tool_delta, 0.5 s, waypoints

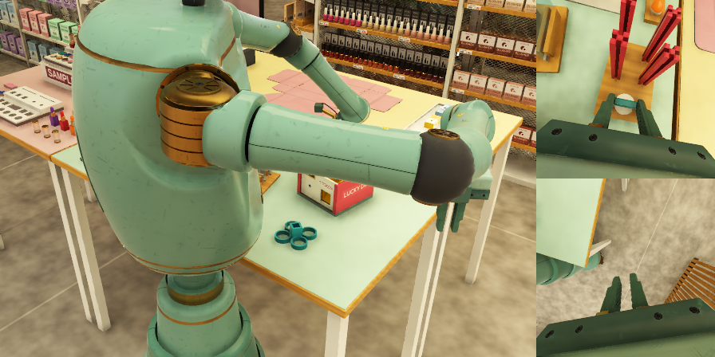R 340 609 834, 0 100 0, 100 0 -10, 16. L 150 791 1466, -45 82 36, 62 0 78, 37. Base. Camera 831, 0 52 85, 100 0 0

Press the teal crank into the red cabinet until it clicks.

R500500500500500500500 L507500490500500500463 B500500500
